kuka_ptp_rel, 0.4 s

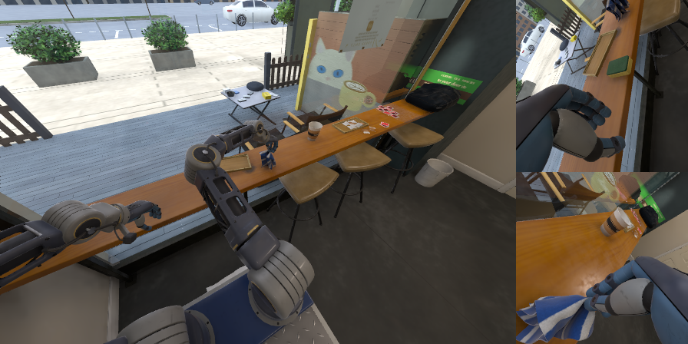R joints -16 73 -76 83 53 41 29, 754 -452 128, 1 -8 -100, 15 -98 8, 0, tips 13 34 106, 19 43 106, 3 40 106, -11 38 102. L joints 89 53 101 140 116 -32 -169, 540 132 197, 0 0 -100, -75 67 0, 28, tips 12 -19 104, 18 -60 105, 3 -59 105, -10 -60 102. Torso joints 621. Head -28 46. Camera 133 -38 714, 61 -33 -72, -48 -88 0

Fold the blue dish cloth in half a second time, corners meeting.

R: PTP_REL {A1 4.03, A2 -4.51, A3 2.32, A4 -4.94, A5 0.31, A6 14.64, A7 -0.57}
L: PTP_REL {A1 -0.04, A2 -0.03, A3 -0.11, A4 0.04, A5 -0.10, A6 0.10, A7 0.06}
L: GRIP(28.0)
